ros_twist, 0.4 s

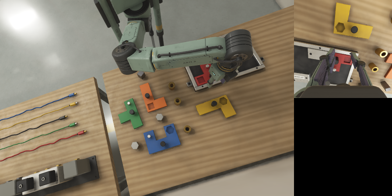R 701 163 103, -1 0 -100, 9 -100 0, 46. Base. Camera 875 -111 769, -33 -3 -94, 38 91 -16

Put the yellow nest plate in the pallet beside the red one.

twist: {linear: {x: 0.058, y: -0.027, z: 0.004}, angular: {x: 0.01, y: 0.00, z: -0.71}}
gripper: {position: 0.046}
cmd_vel: {linear: {x: 0.000, y: 0.000}, angular: {z: 0.000}}
